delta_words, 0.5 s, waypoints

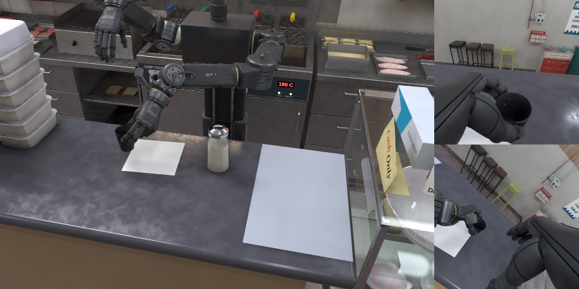R -274 428 999, 0 100 0, -21 0 -98, 81, tips 13 -10 103, 18 89 104, 3 89 105, -11 90 102, -24 88 86. L -244 602 847, -70 71 -10, -14 0 99, 41, tips 13 -12 105, 20 -67 105, 5 -65 105, -8 -34 48, -18 -35 43. Camera 1900, 0 60 80, 100 -1 0

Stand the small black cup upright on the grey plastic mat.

R right 0 tipaway 0 L right 59 up 102 near 15 ccw 3 close 15t500487498i500506499m500506499r500499499l500500500
